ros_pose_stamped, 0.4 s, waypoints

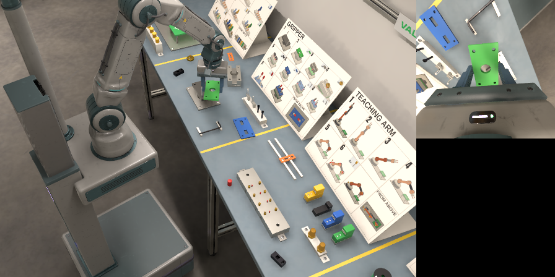R 490 -11 121, 1 0 -100, -75 66 -1, 57. Base. Camera -222 -993 1160, 39 55 -74, 82 -58 0
pose: {position: {x: 0.4904, y: -0.0108, z: 0.1209}, orientation: {x: -0.412, y: 0.911, z: -0.002, w: 0.002}}
gripper: {position: 0.0571}
base: {forward: 0.0000, left: 0.0000, turn_left: 0.000}

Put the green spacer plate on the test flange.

pose: {position: {x: 0.5067, y: 0.0941, z: 0.1148}, orientation: {x: -0.625, y: 0.781, z: 0.004, w: 0.004}}
gripper: {position: 0.0471}
base: {forward: 0.0001, left: 0.0000, turn_left: 0.000}
